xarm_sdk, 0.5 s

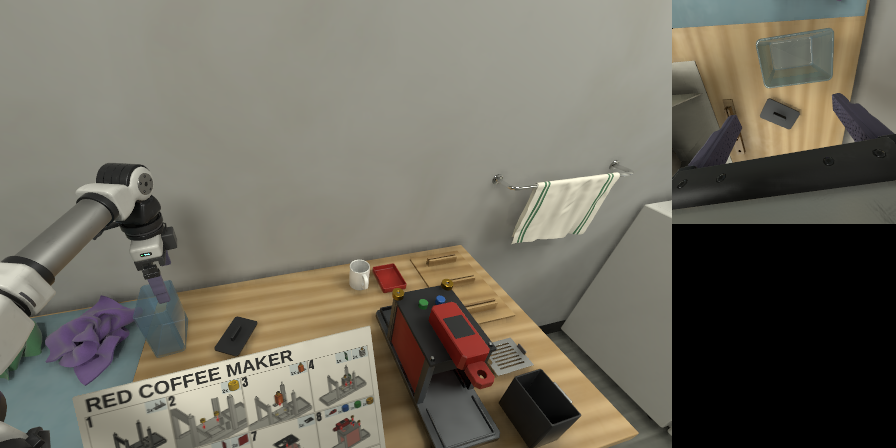R 790 230 222, -1 3 -100, 98 18 0, 110. Base. Camera 256 -20 679, 80 -19 -57, -23 -97 0
arm.set_servo_cartesian([790.1, 230.3, 222.3, -180.0, -1.8, 100.5])
arm.set_gripper_position(847)
base.move(0.0, 0.0, 0.0)

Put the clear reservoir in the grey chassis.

arm.set_servo_cartesian([811.0, 280.5, 193.6, -180.4, -0.2, 93.9])
base.move(0.0, -0.1, 0.0)
